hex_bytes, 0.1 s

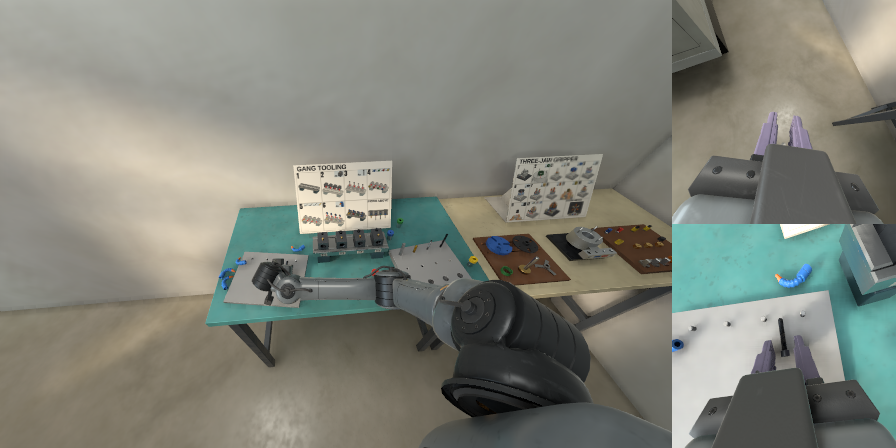R -197 741 466, 1 79 61, 100 0 -2, 29. L -460 571 -189, -59 79 15, 39 12 91, 20. Base. Head -65 46. Camera 1631, 0 72 69, 100 0 0

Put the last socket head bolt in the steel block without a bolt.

7FD801805800800800FF3800800800800800800C83800800800800800
